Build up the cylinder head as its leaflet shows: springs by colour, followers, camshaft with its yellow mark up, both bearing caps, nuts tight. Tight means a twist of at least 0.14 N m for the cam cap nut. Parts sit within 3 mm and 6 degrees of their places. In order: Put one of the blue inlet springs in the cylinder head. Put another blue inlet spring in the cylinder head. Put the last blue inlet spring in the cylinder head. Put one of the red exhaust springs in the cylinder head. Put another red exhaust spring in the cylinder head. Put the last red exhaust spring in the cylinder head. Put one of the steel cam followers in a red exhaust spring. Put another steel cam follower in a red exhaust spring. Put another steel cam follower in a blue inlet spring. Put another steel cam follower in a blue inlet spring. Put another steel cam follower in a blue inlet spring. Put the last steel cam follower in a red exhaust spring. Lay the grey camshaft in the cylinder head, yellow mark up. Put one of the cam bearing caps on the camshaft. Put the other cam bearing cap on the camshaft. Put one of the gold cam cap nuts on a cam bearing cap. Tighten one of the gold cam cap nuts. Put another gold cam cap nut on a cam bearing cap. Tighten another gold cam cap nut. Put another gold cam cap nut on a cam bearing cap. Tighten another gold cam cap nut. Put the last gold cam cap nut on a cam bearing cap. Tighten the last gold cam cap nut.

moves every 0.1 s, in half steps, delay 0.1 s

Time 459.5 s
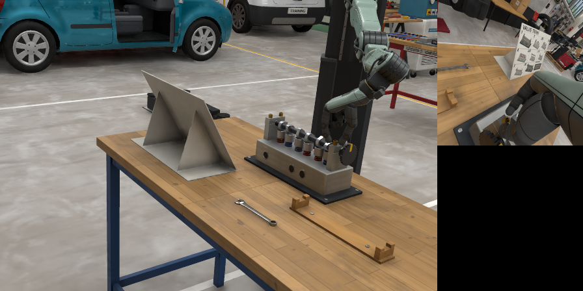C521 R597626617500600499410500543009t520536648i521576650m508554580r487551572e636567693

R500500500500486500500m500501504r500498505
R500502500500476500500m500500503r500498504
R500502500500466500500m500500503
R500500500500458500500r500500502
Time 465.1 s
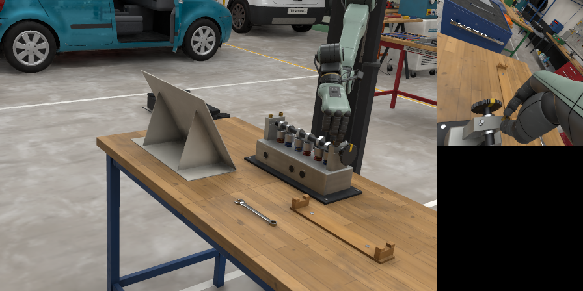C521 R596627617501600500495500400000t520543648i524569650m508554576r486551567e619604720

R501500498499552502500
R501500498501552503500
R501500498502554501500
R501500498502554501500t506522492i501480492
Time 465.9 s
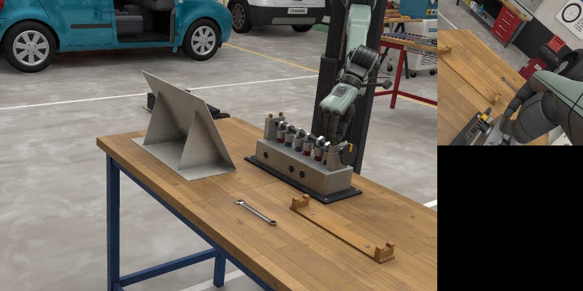C521 R596627617500600499424500435000t521543649i523569650m508554576r486551567e631605718

R499498497502554501500
R499498497502554501500
R499498497502554501500
R499498497502554501500
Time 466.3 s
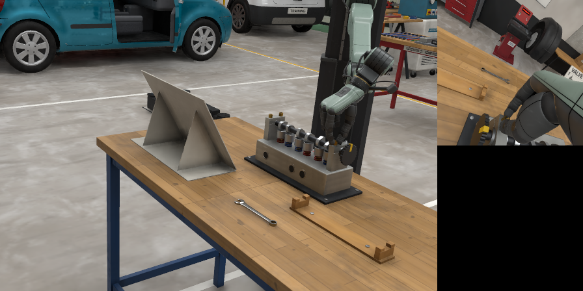C521 R596627617500600499404500472000t521542649i523568650m508554576r486551567e635599711

R499498497500552500500
R499498497500552500500
R499498497502552501500
R499498497502548501500
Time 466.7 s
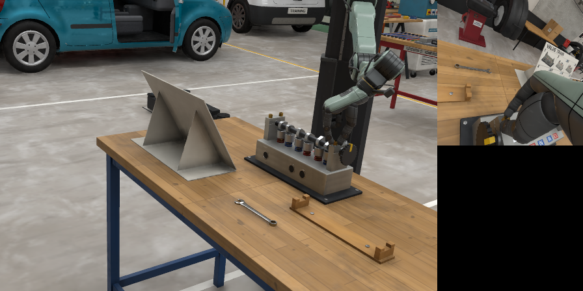C521 R597627617500600499401500512000t520543649i523568650m508554576r486551567e636588703

R497498497503542499500t506523491i502481492
R496498499501534498500
R498496499501526498500
R498496499500514500500
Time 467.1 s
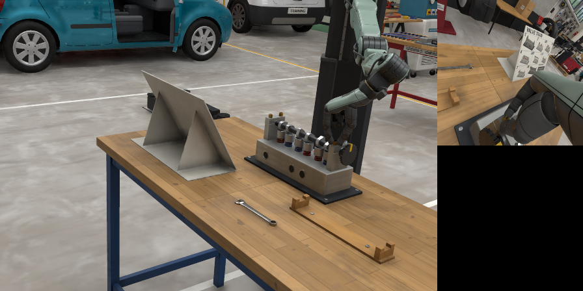C521 R597627617499600499408500540000t520543648i522569650m508554576r486551567e636572695

hold
hold
R496498499501500498500
hold
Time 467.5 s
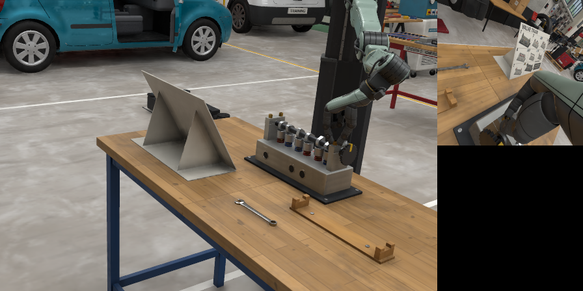C521 R597627617499600499410500544000t521543648i522569650m508554576r486551567e636568693

hold
Rt505520493i503484494
Rt502508498i501493498
Rt500499500i500501500
hold
Rt501500500
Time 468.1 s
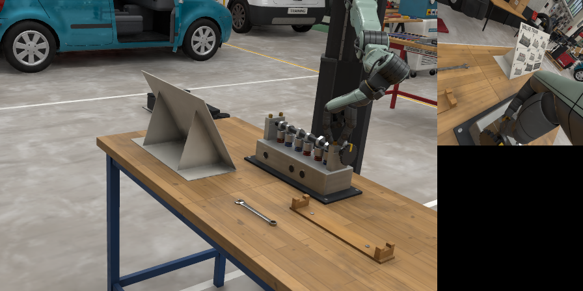C521 R597627617499600499410500544002t520541649i521570650m508554576r486551567e636567693

Rt501500500i500501500
R499498502t501499500i500502500
Rt501496499i499505500m500500502r500499502
Rt500496499m500497505r500499506
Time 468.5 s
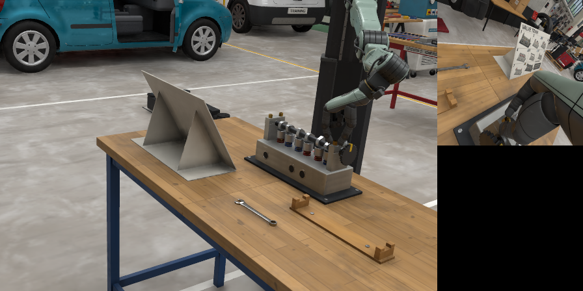C521 R597626617500600499410500544005t520539649i522572650m508554576r486551567e635567693

Rm500499509r500499507
Rt499499500i500502500m500500505r501499507
R500502500500490500500m500500503r501499506
R500502500500480500500m500500503r501499505
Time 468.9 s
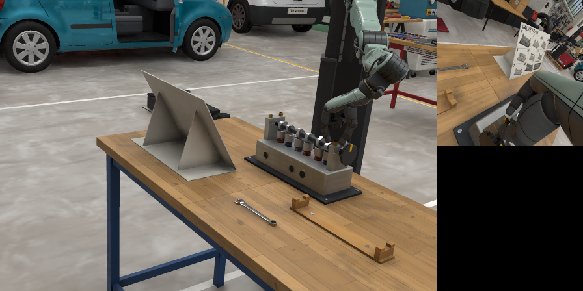C521 R597626617500600499410500543010t520535648i521576650m508552584r486549576e635567693

R499502502502470501500r500499503
R500500500500462500500m500500503
R502502501500454500500m500500503
R499502502500448500500
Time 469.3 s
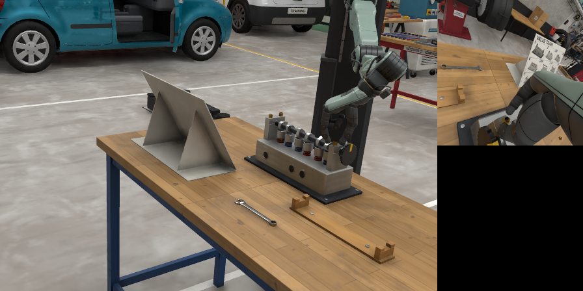C521 R597626617500600500402500519009t520536648i521576650m508552587r487548580e636580699

R497500501500444500500
R498500499500440500500
R500500500500436500500
R500502500498434499500
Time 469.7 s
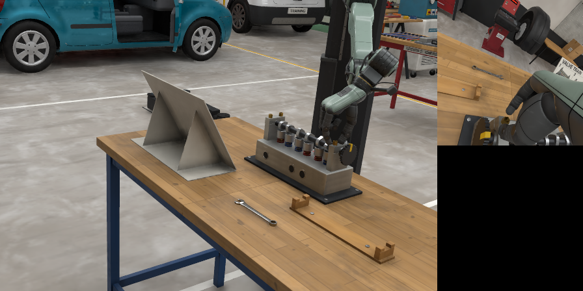C521 R596627617500600500403500475009t520536648i521576650m508552589r487548580e636595708

R500502500498434499500
R500500500498434499500
R498500499498434499500
R500502500500434500500
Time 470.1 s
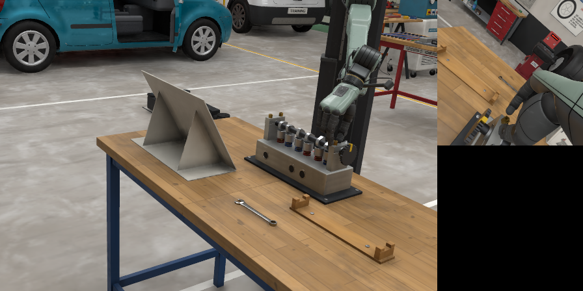C521 R596626617500600500428500431009t520536648i521576650m508552589r487548580e632604717

R501500498501434498500
R501500498499434497500
R498500499499434497500
R500502500501432498500
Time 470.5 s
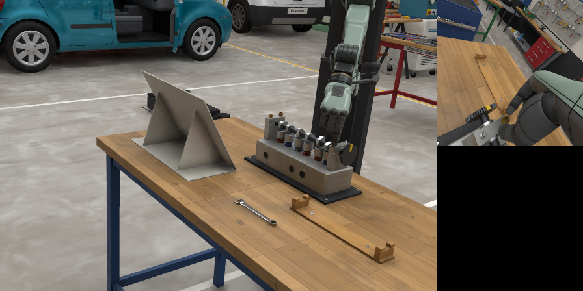C521 R596627616499600500471500404009t520536648i521576650m508552589r487548580e625607721

R501498498501432498500
R500500500501434496500
R498500499499434496500
R500500500499434497500
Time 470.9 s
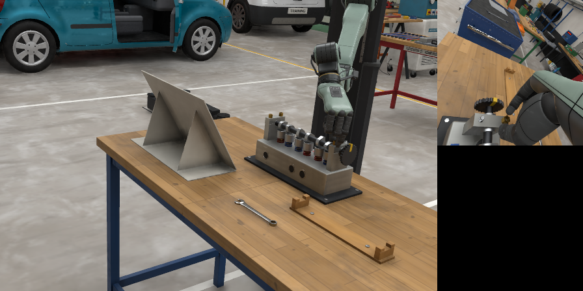C521 R596627616499600500522500402009t520536648i521576650m508552589r487548580e617602719

R500500500501434498500
R500500500501436498500
R500498500501440498500
R500498500503446499500
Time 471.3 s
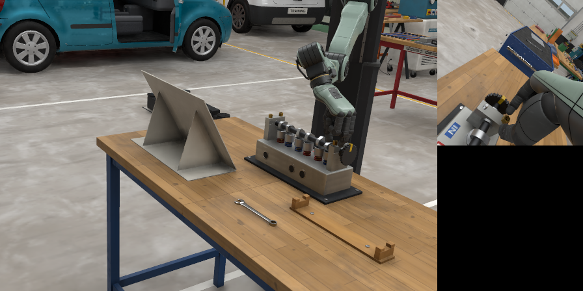C521 R596627616500600500566500424009t520536648i521576650m508552589r487548580e610591713

R500498500503454499500
R500500500500460500500
R500500500500466500500
R502498501500476500500
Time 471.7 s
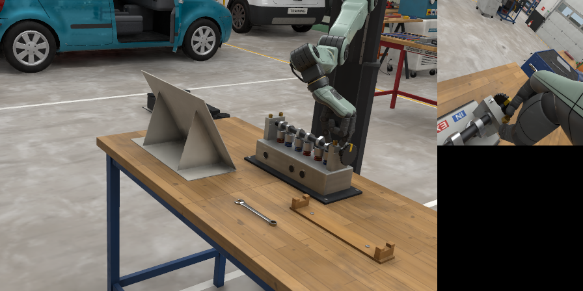C521 R597627616500600500587500451009t520536648i521576650m508552589r487548580e605575705

hold
R499500502500498500500
hold
hold
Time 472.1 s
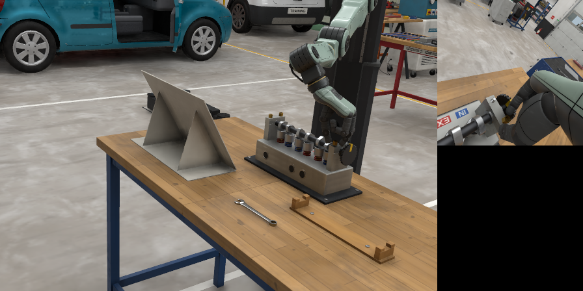C521 R597627616500600500591500458009t520536648i521576650m508552589r487548580e604567702

R501502498t500502500i500498500
R503504499t500504500i500496500
hold
Rt499503500i500496500
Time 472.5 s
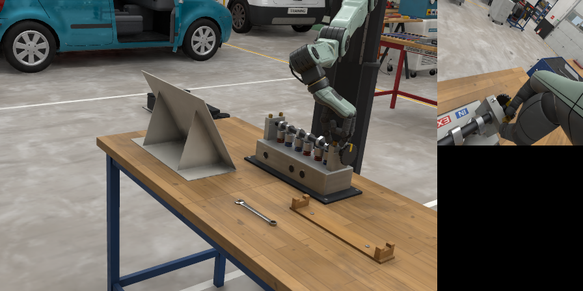C521 R597627616500600500591500458005t520538648i521574650m508552589r487548580e604567702

Rt499503500i500496500
Rt500503500i501496500
Rt500501500i500496500
Rt501503499i501496499
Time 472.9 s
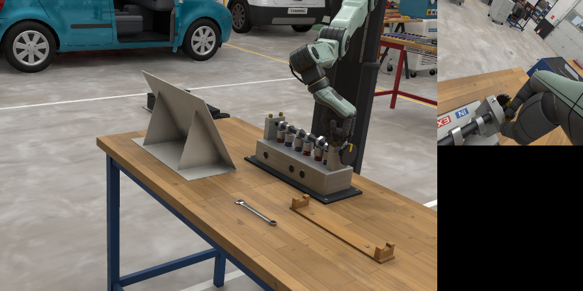C521 R597627616500600500591500458001t519541649i521570650m508552589r487548580e604567702

R500500500500508500500t501512496i502488495m500500497r500500497
R498500499500520500500t502520493i504481492m500500496r500500496
R498500499500530500500t502521493i503480492m500500496
R500498500500536500500t502521493i503480492m500500496r500500497
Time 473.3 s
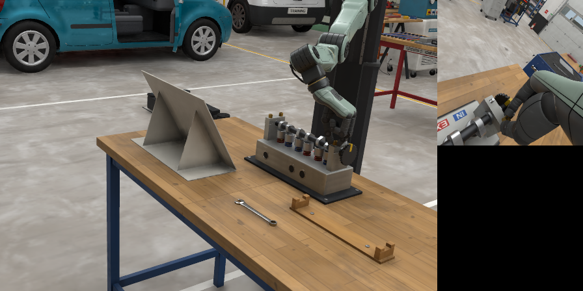C521 R597627616500600500586500449000t519542648i523568650m508552586r487548576e605573704

R500498500500542500500m500500496r500500497
R500500500500550500500m500500496r500500497
R498500499498552499500m500500496r500501497
R498500499498552499500t503520493m500500496r500501497
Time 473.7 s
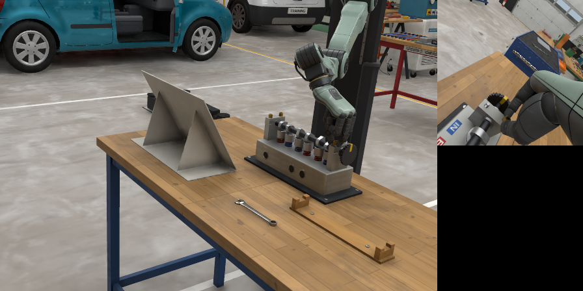C521 R597627616500600500563500423000t519542648i522568650m508552581r487548573e609588711

R500500500500554500500
R500500500500554500500t504520493m500501497r500501497
R500500500500552500500
R500500500502552501500
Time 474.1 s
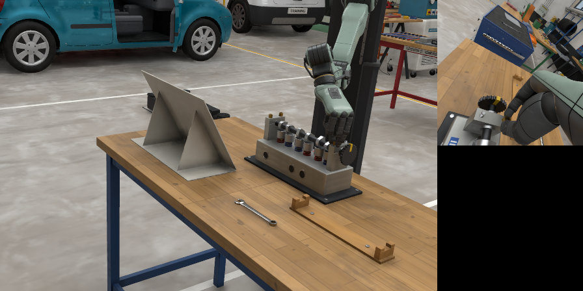C521 R596627616501600500527499404000t519542648i522568650m508553577r487550569e614599717

R500500500501554503500m500501499r500502499
R500500500499554502500
R500500500500552500500
R500500500500552500500
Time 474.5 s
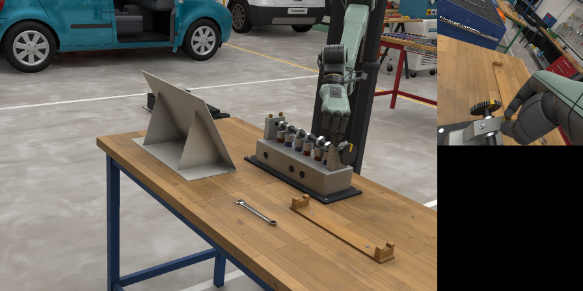C521 R596627616501600499487500401000t519542648i522568650m508554575r487552568e621605721

R500500500501554503500
R500498500501554503500
R501500498502552501500
R500500500500552500500
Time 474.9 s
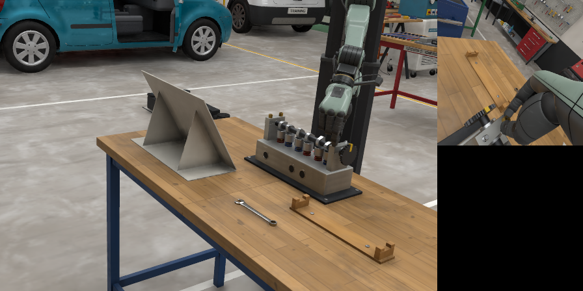C521 R596627617501600499448500414000t519542648i522568649m508554575r487552568e627607720

R500500500500554500500t505521492i503481492
R501500498502554501500
R501500498502554501500
R500498500502552501500
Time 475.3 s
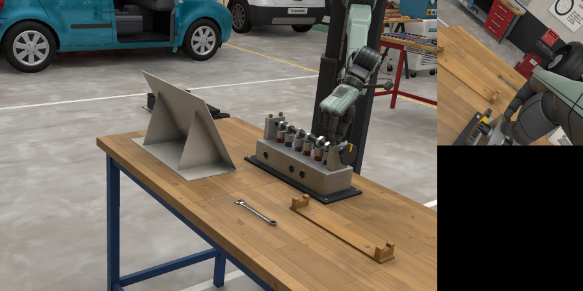C521 R596627617501600499418500442000t519542648i522568649m508554575r487552568e632604717

R502498501502552501500
R502498501502554501500
R500498500502554501500
R500498500502554501500
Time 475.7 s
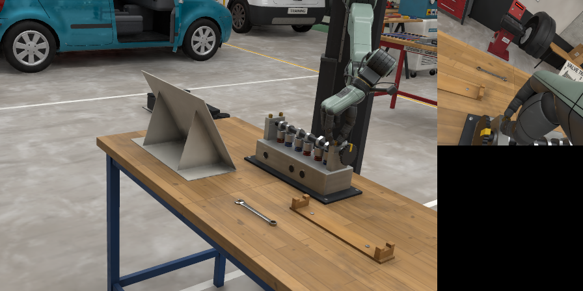C521 R596627617500600499402500479000t519542648i522568649m508554575r487552568e635598710

R501498498502552501500
R501498498503552499500
R501498498503548499500
R501498498502542501500
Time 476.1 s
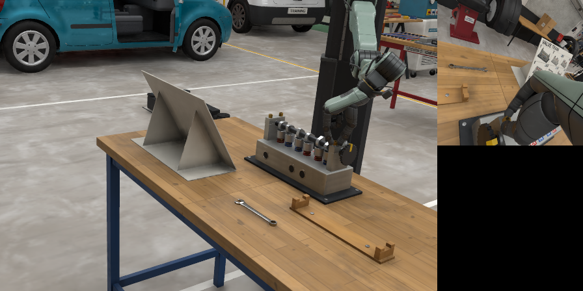C521 R597627617500600499402500519000t518542648i522568649m508554575r487552568e637585701

R501496498500534500500
R500496500501526498500t507521493i503482493
R500498500501518498500
hold
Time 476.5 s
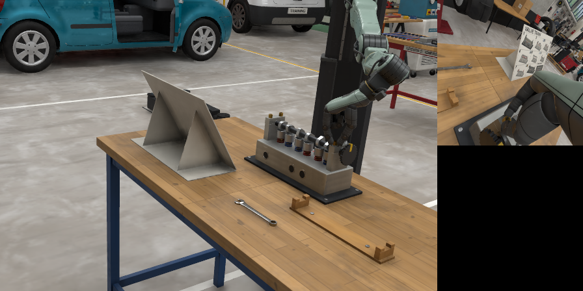C521 R597627617499600499409499542000t518542648i522568650m508554575r487552568e636570694

R500498500501502498500
R498498499
hold
hold
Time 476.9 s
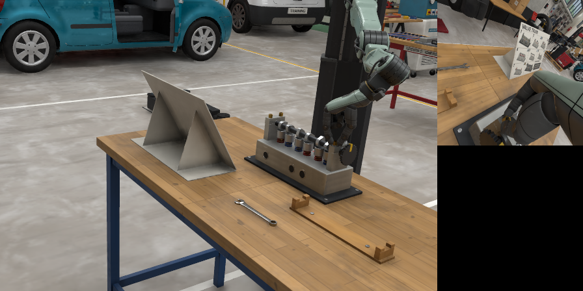C521 R597627617499600499410499544000t519542648i522568650m508554575r487552568e636567693

Rt503511497i501490497
Rt499500500i500499500
Rt500499500i500501500
hold
Rt501500500i500501500
Rt501500500i500501500
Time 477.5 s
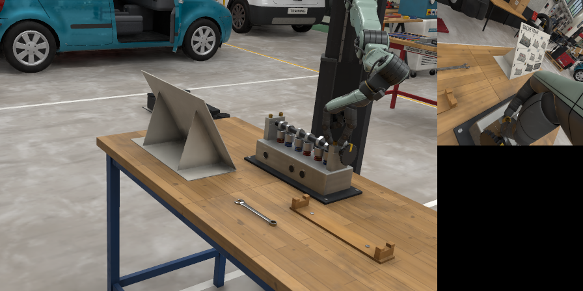C521 R597627617499600499410500544003t518540648i522570650m508554575r487552568e636567693

Rt501497500i500504500
Rt501496499
hold
Rt500499500i499502500m500499506r500498505
R500500500500494500500m500497509r500499506
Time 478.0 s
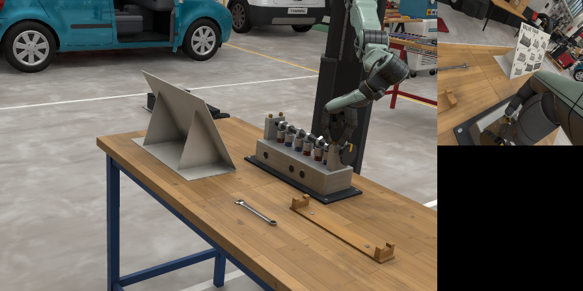C521 R597627617500600499410500544008t519537648i522574650m508554575r487552568e635566693

R500500500500482500500i499502500m499499510r500499506
R500502500500472500500r500499506
R500500500500464500500m500501504r500498505
R500500500500460500500t501500501m500500503r500498504
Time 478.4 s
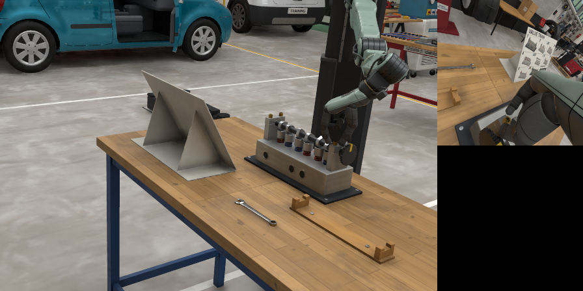C521 R597627617500600499405500533009t519536648i521576650m508552586r487550575e636575696

R499500502500454500500r500499502
R499500502500446500500m500500502
R500502500500440500500
R500502500500436500500
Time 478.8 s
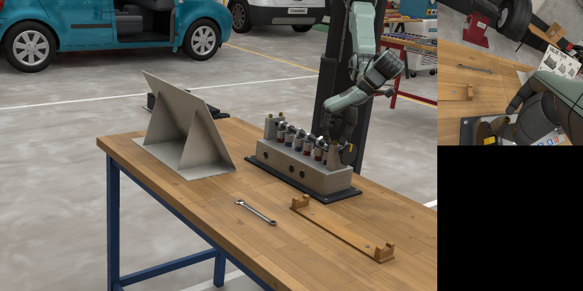C521 R597627617500600500400500497009t520536649i521576650m508552589r487548579e636590705

R500500500500434500500
R498500499498434499500
R498502499498434499500
R500502500498434499500
